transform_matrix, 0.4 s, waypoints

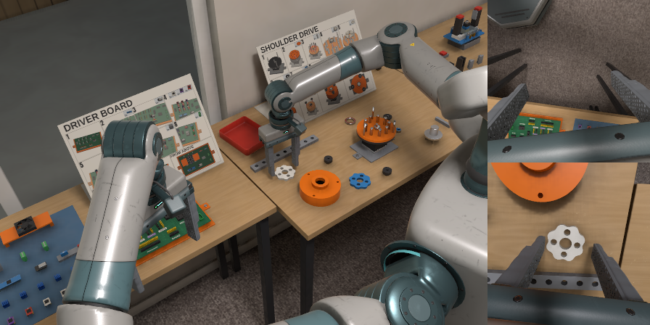R 632 -228 36, 0 -1 -100, 40 92 -1, 72. L 447 365 358, 0 0 -100, 0 100 0, 128. Base. Camera -40 654 1046, 51 -54 -66, -77 -63 -8
right matrix: -0.918 0.397 -0.005 0.632 0.397 0.918 -0.012 -0.228 0.000 -0.013 -1.000 0.036; gripper: 0.072
left matrix: -1.000 -0.001 -0.002 0.447 -0.001 1.000 0.000 0.365 0.002 0.000 -1.000 0.358; gripper: 0.128
base: 0.000 0.000 0.000

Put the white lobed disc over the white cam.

right matrix: -0.918 0.397 0.000 0.631 0.397 0.918 -0.010 -0.233 -0.004 -0.009 -1.000 0.026
left matrix: -1.000 -0.001 -0.002 0.447 -0.001 1.000 0.001 0.365 0.002 0.001 -1.000 0.358
